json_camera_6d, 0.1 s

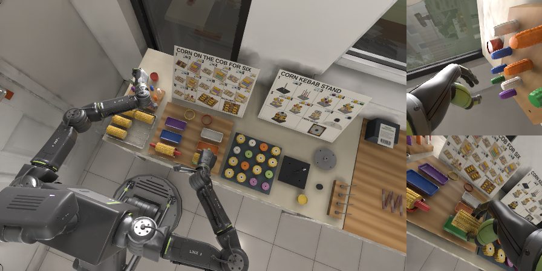R 2 118 1053, -2 25 97, 31 -92 24, 40, tips 15 20 124, 23 74 126, 6 74 125, -10 42 56, -22 42 51. L -370 -308 1164, -78 -29 56, -48 85 -23, 27, tips 15 -26 124, 24 -67 125, 6 -68 125, -10 -40 66, -21 -39 59. Base. Camera 1159, 0 -26 -96
{"right": {"position": [0.002, 0.118, 1.053], "rotation": [-0.949, -0.309, 0.062, 0.315, -0.919, 0.238], "gripper": 0.040, "thumb": [0.015, 0.020, 0.124], "index": [0.023, 0.074, 0.126], "middle": [0.006, 0.074, 0.125], "ring": [-0.010, 0.042, 0.056], "little": [-0.022, 0.042, 0.051]}, "left": {"position": [-0.370, -0.308, 1.164], "rotation": [0.408, 0.449, 0.795, -0.482, 0.845, -0.230], "gripper": 0.027, "thumb": [0.015, -0.026, 0.124], "index": [0.024, -0.067, 0.125], "middle": [0.006, -0.068, 0.125], "ring": [-0.010, -0.040, 0.066], "little": [-0.021, -0.039, 0.059]}, "base": [0.000, 0.000, 0.000]}

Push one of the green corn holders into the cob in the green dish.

{"right": {"position": [0.002, 0.118, 1.054], "rotation": [-0.949, -0.310, 0.064, 0.316, -0.919, 0.236], "gripper": 0.025, "thumb": [0.015, 0.041, 0.119], "index": [0.022, 0.063, 0.123], "middle": [0.006, 0.064, 0.123], "ring": [-0.010, 0.043, 0.055], "little": [-0.021, 0.041, 0.051]}, "left": {"position": [-0.371, -0.308, 1.166], "rotation": [0.409, 0.449, 0.795, -0.482, 0.846, -0.229], "gripper": 0.027, "thumb": [0.015, -0.025, 0.124], "index": [0.024, -0.067, 0.125], "middle": [0.006, -0.068, 0.125], "ring": [-0.010, -0.040, 0.066], "little": [-0.021, -0.039, 0.059]}, "base": [0.000, 0.000, 0.000]}
